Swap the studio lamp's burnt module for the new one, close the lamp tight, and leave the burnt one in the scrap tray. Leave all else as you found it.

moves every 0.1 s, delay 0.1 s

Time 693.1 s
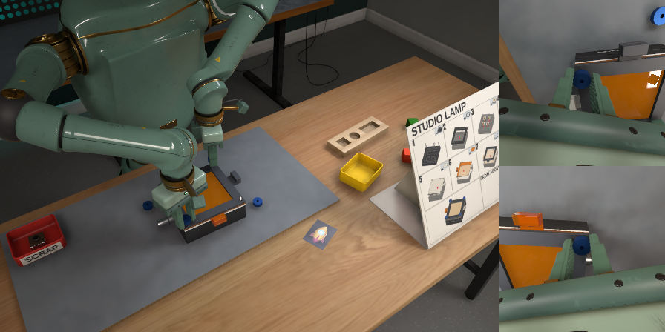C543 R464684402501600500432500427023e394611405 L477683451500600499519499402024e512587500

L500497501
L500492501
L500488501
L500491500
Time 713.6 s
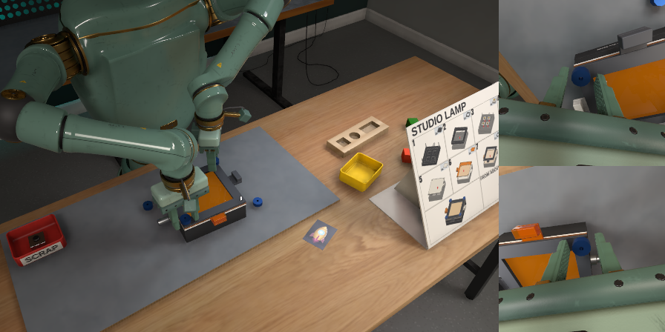C543 R464684402500600500423500436037e394611405 L477686452500600500507500400037e513590499

hold
hold
R499499500500508500463 L500499501500509500463
R499499501500518500500 L500500501500519500500
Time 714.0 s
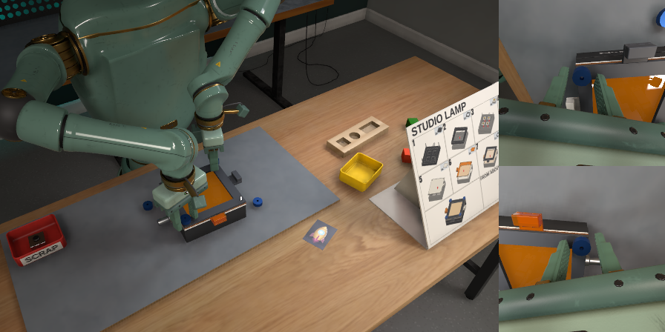C543 R464684402500600500432500427037e394611405 L477686452500600500519500402037e512589499

R500500501500536500500 L500500501500536500500
R500500500500552500500 L500500500500551500500
R500500501500559500500 L500500500500559500500
R500500501499560500500 L500500499499561501500
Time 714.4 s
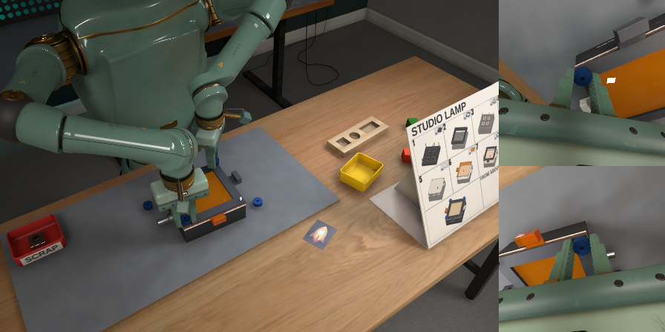C543 R464684402500600500406500467024e393612405 L477685452500600500472501404023e517594500

R500500501500560500500 L500500498499561501500
R501500501500561500500 L499500498499562501500
R501500502500561500500 L499500498499562501500
R501500502500561500500 L499500498499562501500
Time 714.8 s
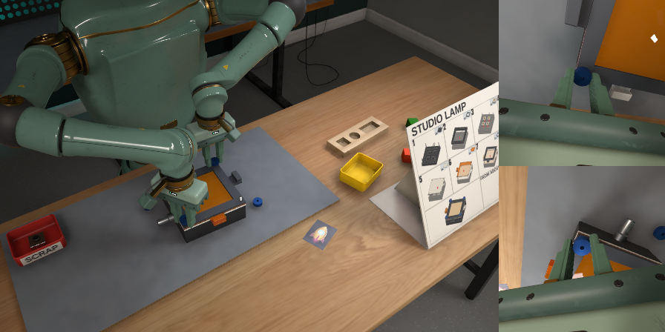C543 R464684402500600500415500552024e393614404 L478686453501600501408501461022e523604501

R501500502500561499500 L499500498499562502500
R501500502500561499500 L498500498499561502500
R501500502500561499500 L498500498499562502500
R501500502500560499500 L498500498499561502500
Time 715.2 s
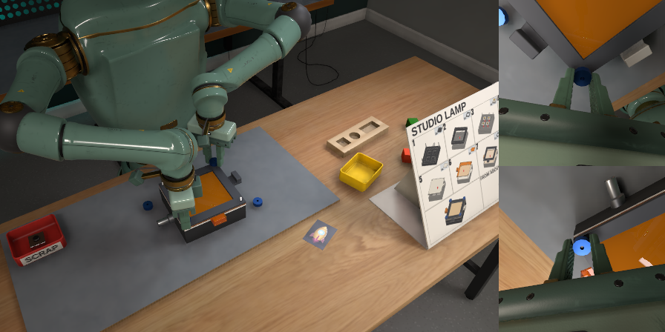C543 R463684402500600500487500599024e392617404 L478686452501600501412500547022e527613501

R501500502500560499500 L498500499499561502500
R500499502500560499500e499506499 L497500499499562502500
R500499502500560500500 L497500500499561501500
R500499502500561500500 L498500500499561501500
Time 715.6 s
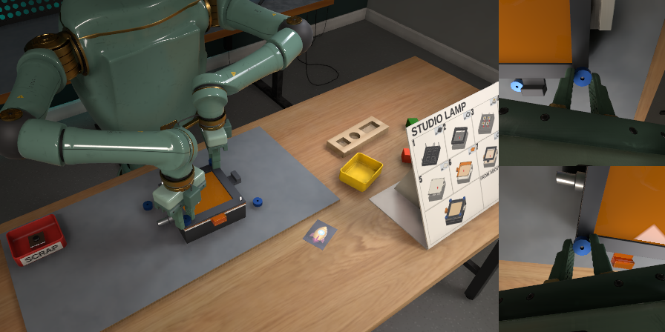C543 R464684402500600500569500573024e391620403 L478686452500600501481499598022e529623502

R500499501500562500500 L498500501499562501500
R500499501500561500500 L499500501499562502500
R499499501499560500500 L499500502499561502500
R499499501499561500500 L499500502499561501500
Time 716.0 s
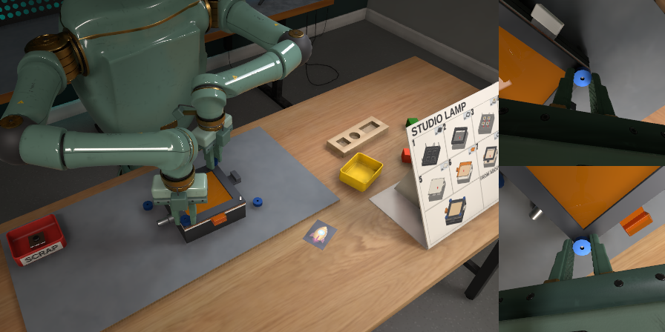C543 R464684402500600500600500493024e391624403 L478686451500600500564500577022e529631502

R499499500500562500500 L500500503499562501500
R499499500500561500500 L500500503499562501500
R500499500500560500500 L500500502500562501500e495524503
R500499499499557500500 L501500502500558500500
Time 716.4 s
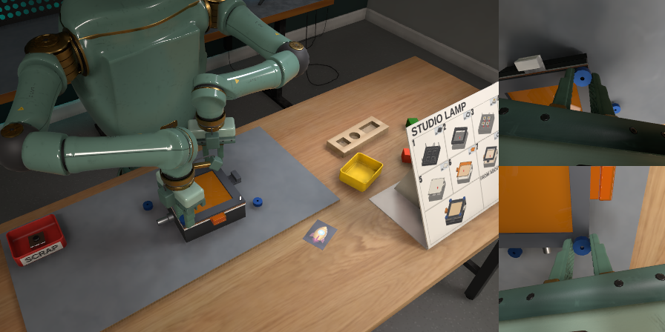C543 R463685403500600500558500418024e391629403 L477686451500600500600500500022e528640502

R500499499499537500500 L501500502500537500500
R500499499500515500500 L501500502500515500500
hold
hold
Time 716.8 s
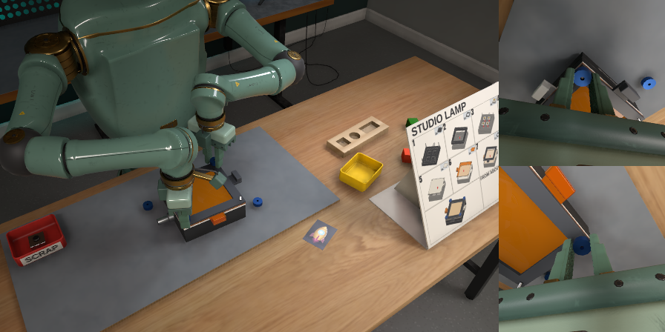C543 R463685403500600500507500400024e391632404 L477686452500600500585500447022e526645502

R500499499499492500514 L501500502500492500515
R500499499499481500500 L501500502500482500500
R500499500500463500500 L500500501501464500500
R499500501501448500500 L499499500501448500500e504484499
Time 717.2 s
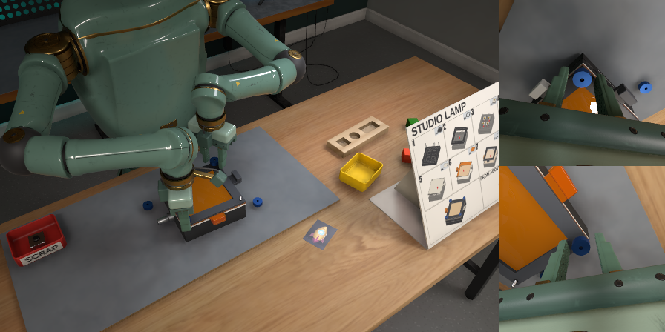C543 R464685403500600499518499402038e391631403 L478686452500600500590500457037e527644503

R499499500500440500500 L499499500501440500500
R500499500500439500500 L500499501500439500500
R500499501500439500500 L500499501500439499500
R500499501500439500500 L500499500501439500500
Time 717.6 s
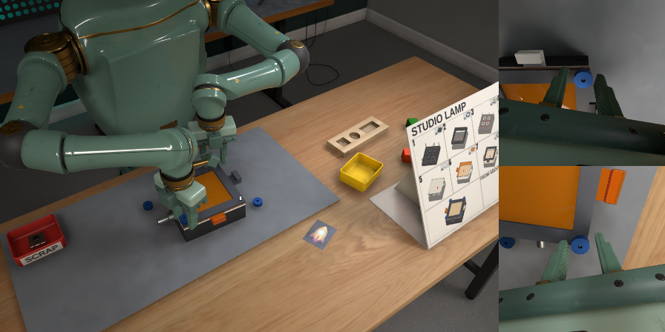C543 R464685402500600500584500445038e391626403 L477686452500600500593500536037e528636502

R499499500500439500500 L499499500501439500500e501481499
R500499500500439500500 L500499500501439500500
R500500501500439500500 L499499501501440500500
R500500501500439500500 L499499500501439500500
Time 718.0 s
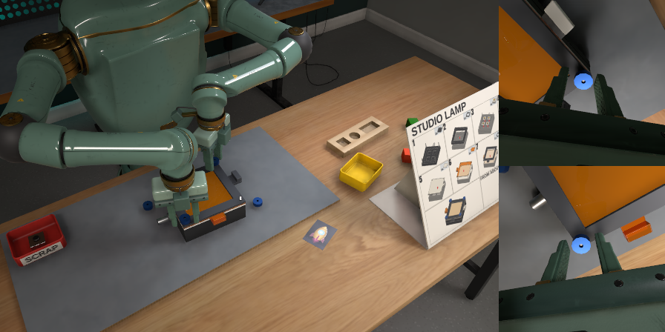C543 R464685402500600500595500530038e391622403 L477686452500600500531500595037e529628502

R499499500500440500500 L499499500501439500500
R499499500500440500500 L500499500500439499500e498481499
R500499500500439500500 L500499501500439499500
R500499501500439500500 L499499501501440500500
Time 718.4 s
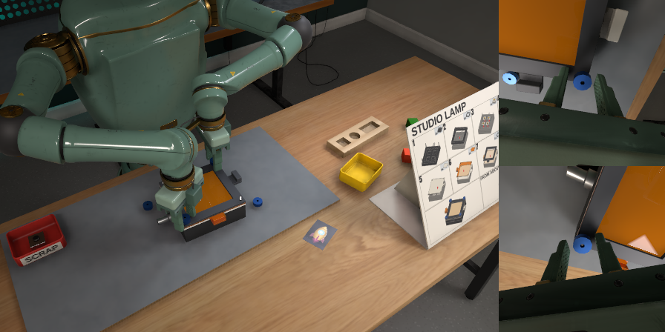C543 R464685402500600500536500593038e392619404 L477686452500600500445500584037e528619501

R500499500500439500500 L499499500501440500500
R499500500501440500500 L499499501501440500500
R500499500501440500500 L500499501500440500500
R500499501500439500500 L499499500500439500500
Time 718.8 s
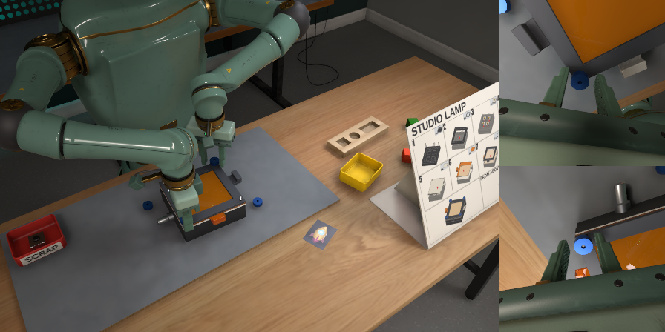C543 R464685402500600500451500587038e392616404 L477686452500600500401500512037e525609501

R500500501500438500500 L499499500500439500500
R500499500500440500500 L499499500500440500500
R500499500500439500500 L499499501501439500500
R499499501500439500500 L500499501501439500500
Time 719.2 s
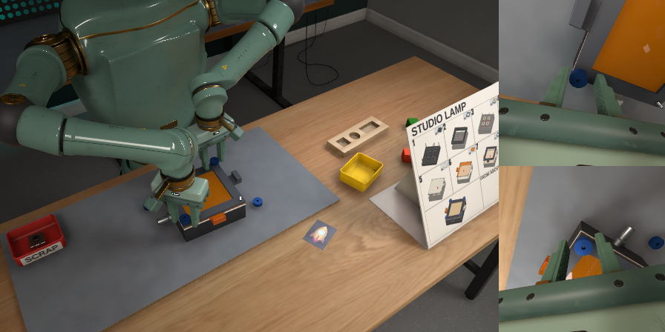C543 R464685402500600500402500517038e393613404 L477686452500600500428500431037e521600500

R499499501500439500500 L500500500500439500500
R500499500500443500500 L499500500500443500500
R500500500500464501500 L499499501500464500500
R500499500500486500500
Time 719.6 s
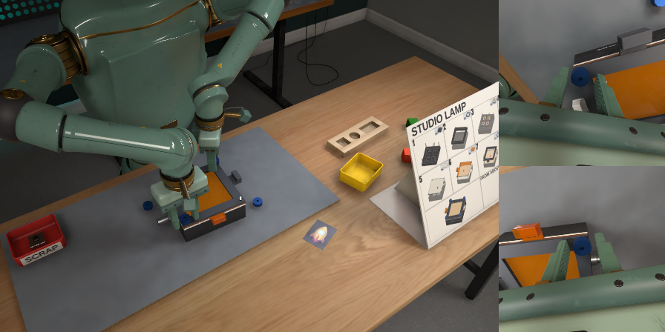C543 R464684402501600500423500436038e393611405 L477686452500600500507500400037e513591499

R500499500500498500500
L500500500500500500500
hold
R500500501500501500463 L500500500500502500463
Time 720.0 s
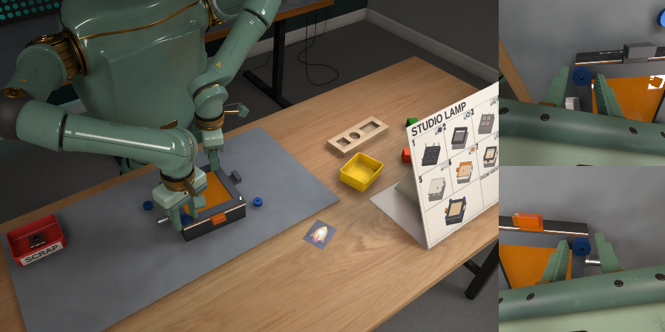C543 R464684402500600500432500427038e394610405 L477686452500600500519500402037e512589499

R500500501500508500500 L500499501500508500500
R500500501500518500500 L500499500499517500500
R500499501500535500500 L500499500499535500500
R500499501500550500500 L500499500499551500500
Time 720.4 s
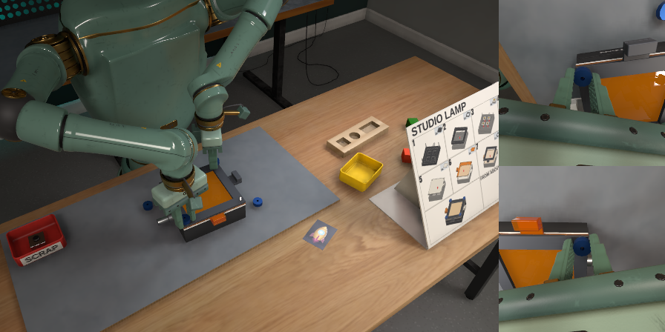C543 R464685402500600500423500436023e394611405 L477686452500600500508500400022e514590500

R500499501500559500500 L500499499499559501500
R500499502500561500500 L500499498499561501500
R500499502500561500500 L500499498499561501500
R500499502500561500500 L499499498499561501500
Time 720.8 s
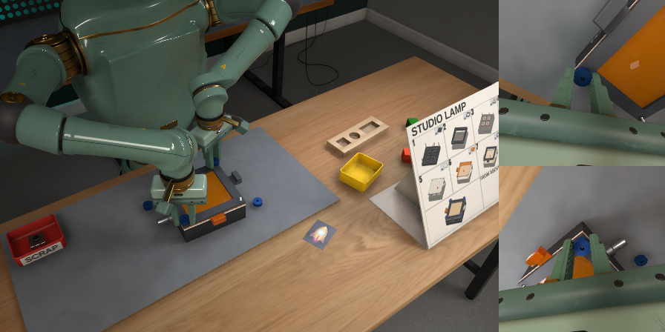C543 R464685402500600500400500509023e393613404 L477686453500600501435501424022e521599500

R500499502500560499500 L499499498499560501500
R500499503500559499500 L499499497499560501500
R501499503500559499500 L498499497498560502500
R501499503500561499500 L498499497498561502500
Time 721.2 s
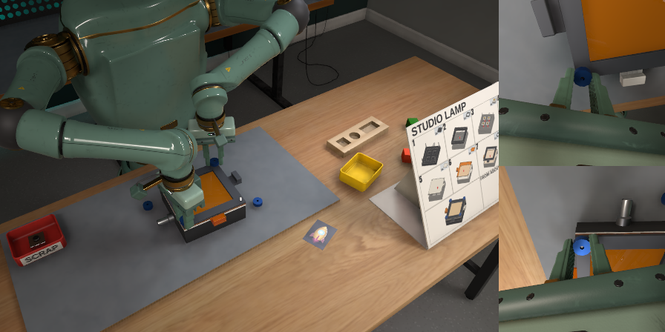C543 R463685402500600500442500582022e392615404 L478686453501600501400501501022e525609501

R501499503500560499500 L498499498499561502500
R500499503500560499500 L498499498499561502500
R500499503500560499500 L498499498499561502500
R500499503500560499500 L497499499499560502500
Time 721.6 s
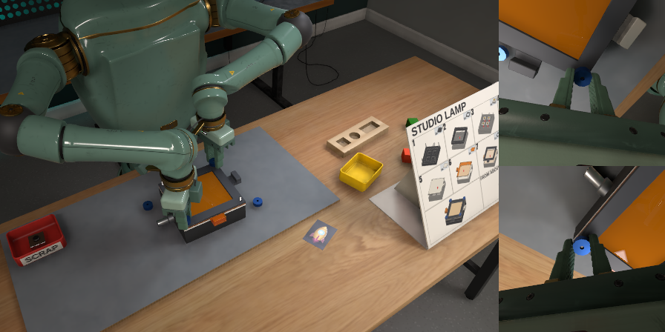C543 R463685402500600500526500597022e392619403 L478686452501600501437500578022e528618501

R500499503500560499500e499504500 L497499500499560502500
R500499503500560500500 L498499500499560502500
R499499503500560500500 L498499501499561501500
R499499502500561500500 L498499501499561501500
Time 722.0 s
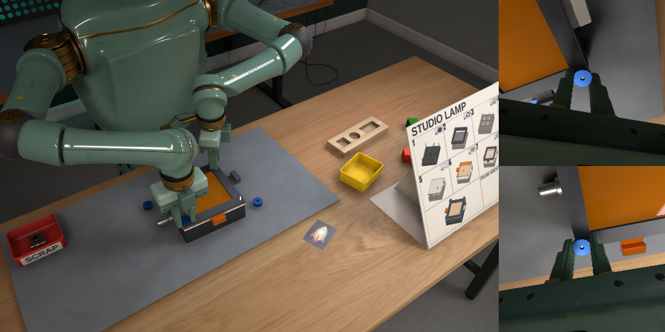C543 R463685402500600500591500542022e391621403 L478686452500600501519499598022e529627502

R499499502500561500500 L499499501499562502500
R500499501500560499500 L499499501499561502500
R500499501500561499500 L499499502499562501500
R500499500500557500500 L499499502499559501500
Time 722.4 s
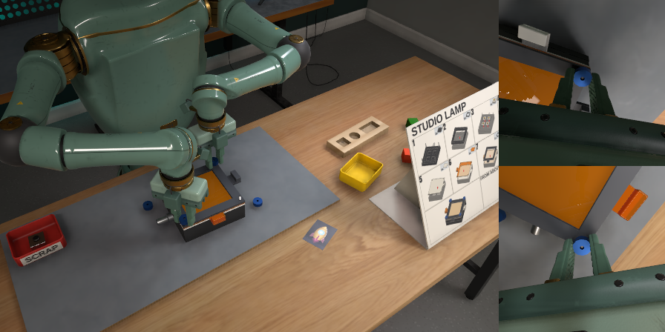C543 R463685403500600500591500458022e391625403 L478686451500600500587500550022e528635502

R500499500500537500500 L499499502499539501500
L499499501500517501500
R501499500500504500500 L499499501500505500500
hold
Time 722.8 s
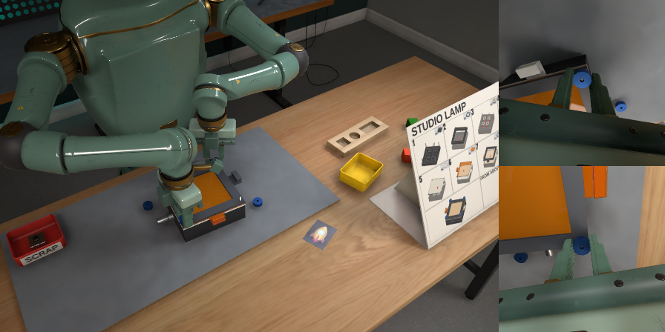C543 R463685403500600500557500418022e391628403 L478686452500600500600500498024e528640503

hold
R501499500500516499500 L499499500500516500500e498509500
R501499500500528499500 L499499500500528501500
R500499500500522499500 L499499500499522501500
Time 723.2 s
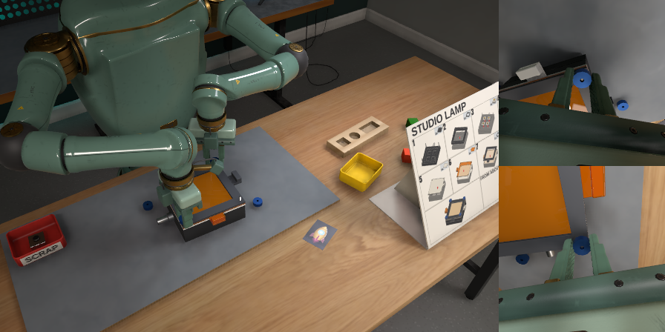C543 R463685403500600500550500413022e391628403 L478686452500600500599500490024e527641503

hold
L499500501
hold
R500499500500504500500
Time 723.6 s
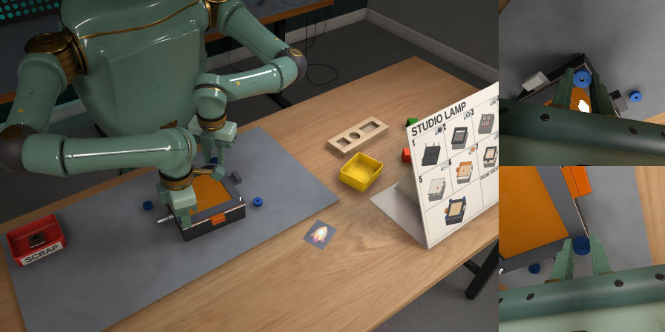C543 R463685403501600500534500406023e390630403 L478686452500600500596500471023e527643503

R500499500500516500500
R501499500500527500500
R501499500500522500500
R500499500499511500500
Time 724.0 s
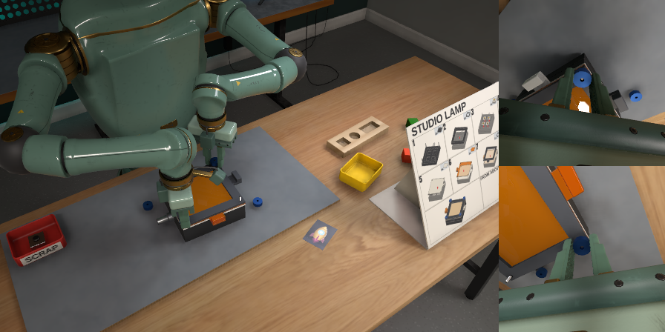C543 R463685403500600500516500401023e390631403 L478686452500600500596500471023e527643503

hold
hold
L499500501500515500500
L499500501500527500500
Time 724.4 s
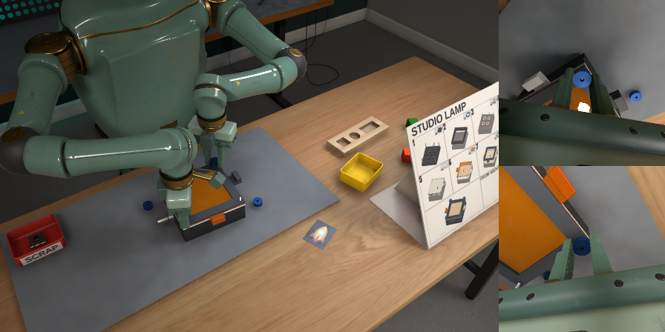C543 R463685403500600500508500400023e391631403 L478686452500600500596500471023e527643503

L499500501500521501500
R500499500500501500500 L499500500500508501500
hold
hold
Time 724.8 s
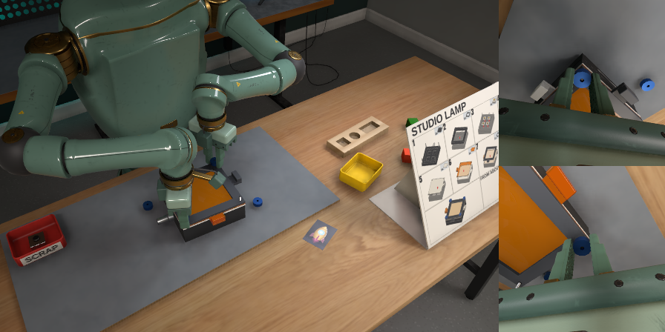C543 R463685403500600500508500400023e391631403 L478686452500600500586500449022e526645503

L499500501500517500500
L499500501500529500500
L499500500500524501500
hold
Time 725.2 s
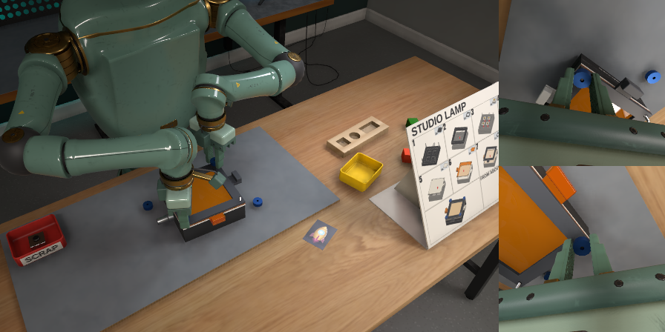C543 R463685403500600500508500400023e391631403 L478686452501600500574500433024e525647503

hold
hold
R500499500500501500515 L500499501500501500514
hold
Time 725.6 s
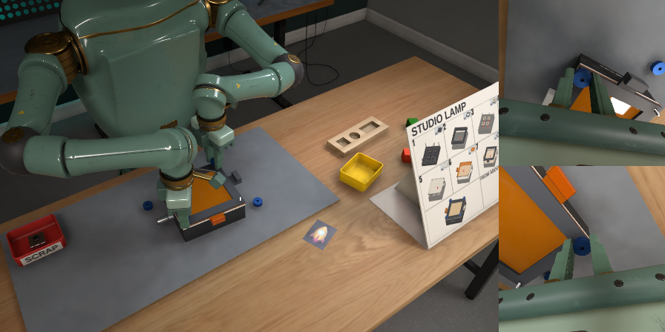C543 R463685403500600500507500400023e391631403 L478686452500600500569500427024e525648503

L500500500
hold
R499497501500495500500 L499497500500496500500
R499493501500486500500 L500492501500487500500
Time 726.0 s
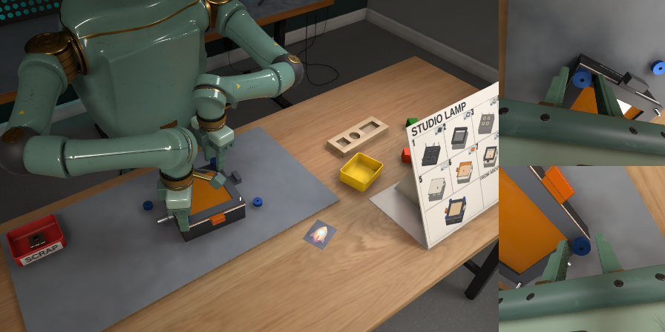C543 R463685403500600500507500400038e391631403 L478686452500600500568500427038e525648503

R499486501500472500500 L500486501500473500500
R499480502500457500500 L501481500500458500500e506472497
R494480505500446500500 L505480496501449500500e506469498
R488485510500442500500 L511484492501445500500e506471499
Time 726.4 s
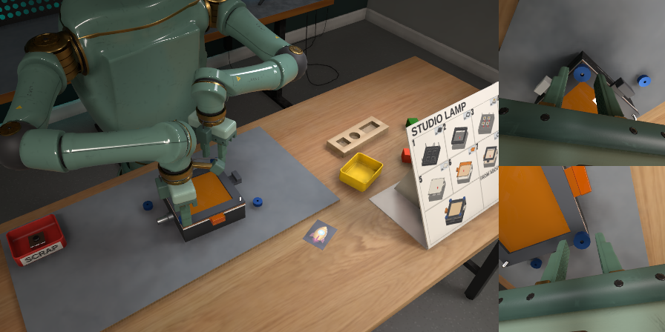C543 R463680403500600500544500410038e390626403 L478681452500600500590500457038e527640502

R482491515500441500500 L517490487501443500500
R477497520500441500500 L522496483501443500500
R475499522500441501500 L525498481500444499500
R474499522500441501500 L525499481500444499500
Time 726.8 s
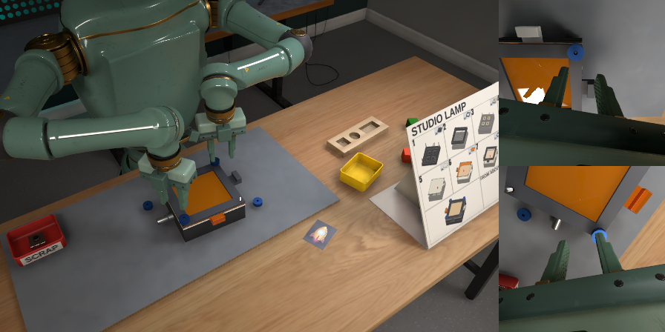C543 R456675409501600500597499474038e384620403 L485677446499600501593501536038e529629502

R474499523500441501500 L525499481500444500500
R474500523501441500500 L526499480501444500500
R475500522501442500500 L525499481501444500500
R475500521501441500500 L524500481500443499500
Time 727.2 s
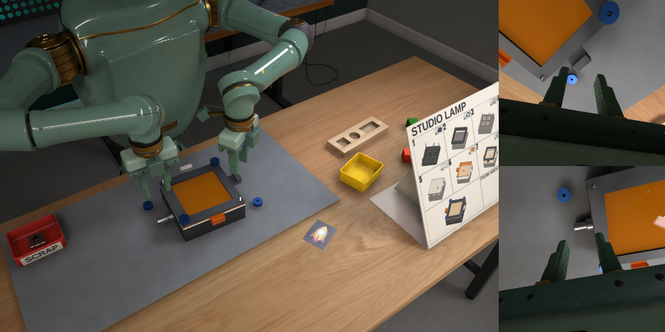C543 R446675418501600499582500557038e375617403 L496677438499600501537500593038e529622502

R478503519500441501500 L521504484500443499500
R484509515500441501500e490494502 L515509489500445499500
R490515509501441501500e495496501 L509515493500444500500
R496519504501441500500 L503519497500443500500
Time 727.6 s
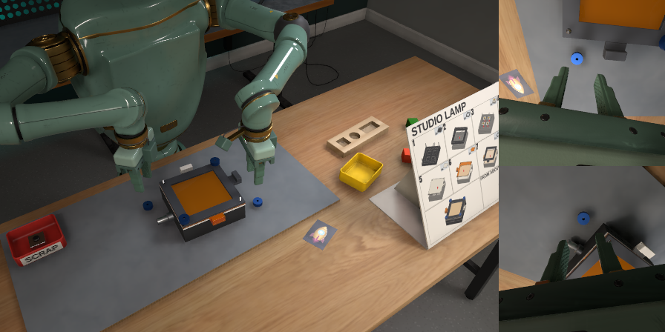C543 R437677426500600499510501599038e368615404 L505679432500600500456499590038e526618500

R499522501501442500500 L500522500501444500500
R500522501500442500500 L500521500501445500500
R500519501500450500500 L500518500501452500500
R500513501500463499500 L500513501500465500500
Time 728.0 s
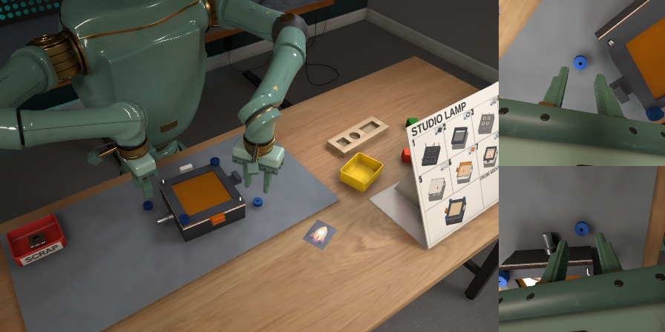C543 R436686427500600500432500573038e369615404 L505688431500600500405500530038e525618498

R499508500500478499500 L499508501500479500500
R499503500500491500500
L499500500500498500500
hold
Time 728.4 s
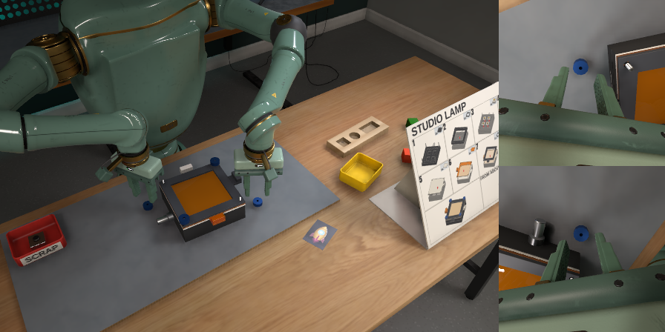C543 R436691427500600500410500544038e370616404 L505692431500600500400500495038e524618498

hold
R500509501 L501510502
R501519501 L501519502
R501522501 L501522501
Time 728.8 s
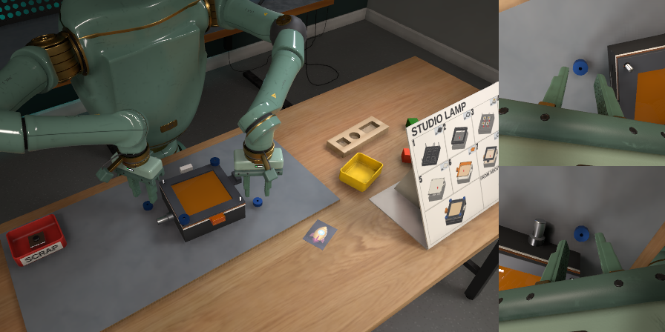C543 R436692427500600500410500544038e370617404 L505693431500600500400500495038e524619498

R501517501 L500517500
R499510500 L500510501
L500503501
hold
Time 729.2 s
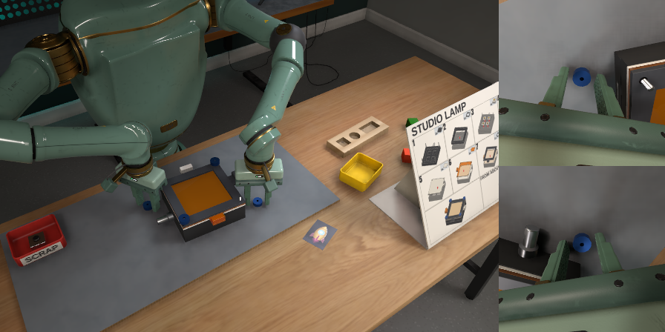C543 R436699427500600500410500544038e372621403 L506701431500600500400500495038e524624497

R500499501
hold
hold
R500499500500500500462 L500499501500500500463
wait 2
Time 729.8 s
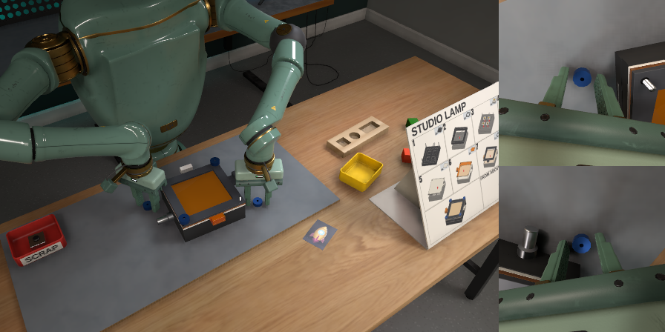C543 R436700427500600500410500544027e372621403 L506701431500600500400500495029e524624497

hold
R500497501500495500500 L500497500500495500500
R500491501500487500500 L500492500500488500500
R500483501500475500500 L499484500500476500500
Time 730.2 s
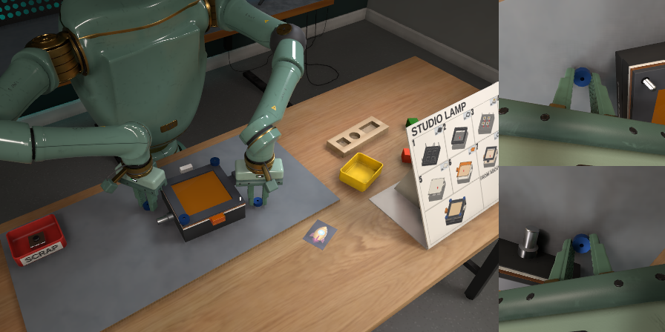C543 R436699427500600500409500542023e372620403 L506700431500600500400500492022e524623497

R499474500500462500500e498477503 L499477501500463500500
R499468500500453500500e496473504 L499471501501454500500
R499465500500449500500e495474505 L499469500501450500500
R501467501500448501500e498475505 L499469500501449500500e497483500
